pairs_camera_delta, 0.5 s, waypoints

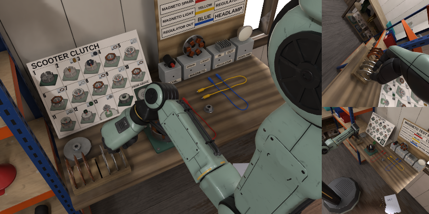R -125 126 900, -10 41 91, -90 35 -26, 1, tips 19 42 149, 21 70 150, 8 53 90, -14 49 79. Camera 856, -6 -69 -72

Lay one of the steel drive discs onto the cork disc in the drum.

position x=-1 y=+9 z=+11 grip=+1 thumb thumb_x=+0 thumb_y=+1 thumb_z=+0 index index_x=-1 index_y=+1 index_z=+0 middle middle_x=+0 middle_y=+0 middle_z=+0 ring ring_x=+0 ring_y=+0 ring_z=+0
